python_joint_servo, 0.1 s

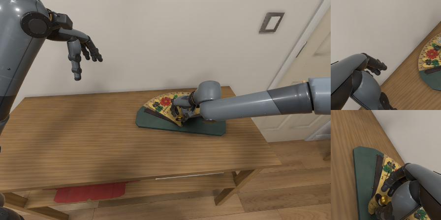R joints 97 49 -112 106 61 -23 49, 584 10 79, 2 -1 -100, 64 77 0, 32, tips 17 22 124, 26 71 124, 6 71 124, -13 40 67. L joints 32 62 7 126 64 -107 38, 516 319 345, 0 0 -100, -100 0 0, 96, tips 17 13 122, 29 -106 123, 6 -107 125, -18 -107 121. Torso joints 639. Base. Head 8 45. Camera 131 12 576, 70 10 -71, 14 -99 0
right.servo_j([1.687, 0.856, -1.954, 1.855, 1.063, -0.404, 0.853])
right.gripper.move(0.032)
right.move_thumb(0.017, 0.022, 0.124)
right.move_index(0.026, 0.071, 0.124)
right.move_middle(0.006, 0.071, 0.124)
right.move_ring(-0.013, 0.040, 0.067)
left.servo_j([0.563, 1.088, 0.116, 2.197, 1.118, -1.875, 0.655])
left.gripper.move(0.096)
left.move_thumb(0.017, 0.013, 0.122)
left.move_index(0.029, -0.106, 0.123)
left.move_middle(0.006, -0.107, 0.125)
left.move_ring(-0.018, -0.107, 0.121)
torso.move(0.639)
base.move(0.000, 0.000, 0.000)
head.move(0.145, 0.791)

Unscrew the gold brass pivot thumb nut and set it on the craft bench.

right.servo_j([1.571, 0.866, -1.839, 1.892, 0.815, -0.635, 1.210])
right.move_index(0.026, 0.072, 0.124)
right.move_ring(-0.013, 0.041, 0.066)
left.servo_j([0.560, 1.088, 0.118, 2.197, 1.118, -1.874, 0.653])
